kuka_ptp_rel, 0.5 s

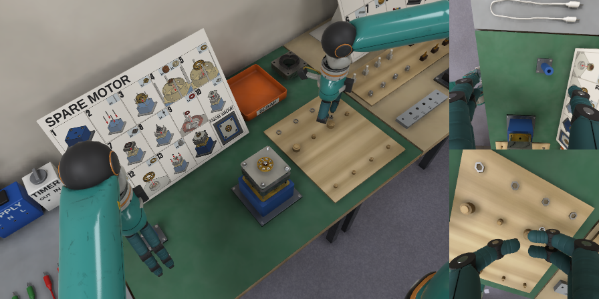R joints 123 84 -90 102 104 -85 119, 521 -300 54, -1 -1 -100, 25 -97 1, 10, tips 0 -14 129, 12 13 131, -12 13 131. L joints 132 64 -82 74 -73 101 25, 596 225 171, 0 0 -100, 97 -25 0, 126, tips 0 76 146, 12 -74 147, -12 -74 147. Torso joints 355. Base. Camera 277 262 778, 44 -36 -82, -75 -65 -11

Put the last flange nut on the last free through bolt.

R: PTP_REL {A1 -3.88, A2 3.75, A3 -0.83, A4 -1.90, A5 -1.15, A6 3.63, A7 5.35}
R: GRIP(9.8)
L: GRIP(125.8)
